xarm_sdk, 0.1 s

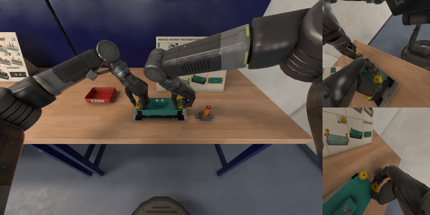R 510 -85 82, 0 0 -100, 25 -97 0, 17, tips 16 28 124, 24 60 126, 6 61 125, -9 40 64, -21 40 58. L 508 102 81, 0 1 -100, 40 92 1, 18, tips 14 -30 124, 24 -62 125, 6 -62 125, -10 -40 63, -21 -39 57. Base. Head 0 36. Camera 166 2 414, 70 0 -71, 0 -100 0
right.set_servo_cartesian([510.1, -85.2, 81.7, -179.9, -0.2, 14.4])
right.set_gripper_position(152)
right.move_thumb(15.8, 28.3, 124.0)
right.move_index(23.8, 60.4, 125.6)
right.move_middle(5.7, 60.6, 125.3)
right.move_ring(-9.5, 39.8, 64.0)
right.move_little(-20.8, 39.5, 57.7)
left.set_servo_cartesian([508.4, 102.1, 80.7, 179.4, -0.3, 156.6])
left.set_gripper_position(156)
left.move_thumb(14.2, -29.5, 124.1)
left.move_index(23.9, -61.9, 125.1)
left.move_middle(6.2, -62.4, 124.9)
left.move_ring(-9.6, -40.0, 62.9)
left.move_little(-20.9, -39.5, 56.9)
base.move(0.0, 0.0, 0.0)
head.move(0.1, 35.6)

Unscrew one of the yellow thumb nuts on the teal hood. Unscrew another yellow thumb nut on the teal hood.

right.set_servo_cartesian([510.4, -85.5, 82.6, -179.9, -0.1, 42.2])
right.set_gripper_position(19)
right.move_thumb(16.5, 48.3, 118.0)
right.move_index(21.8, 48.9, 121.7)
right.move_middle(5.6, 50.1, 120.6)
right.move_ring(-9.5, 39.9, 61.0)
right.move_little(-20.6, 39.5, 56.1)
left.set_servo_cartesian([507.4, 101.7, 81.2, 180.0, -0.3, 184.6])
left.set_gripper_position(17)
left.move_thumb(17.7, -48.6, 117.5)
left.move_index(22.6, -52.7, 122.1)
left.move_middle(5.9, -53.8, 121.8)
left.move_ring(-9.5, -39.9, 60.6)
left.move_little(-20.1, -39.4, 55.0)
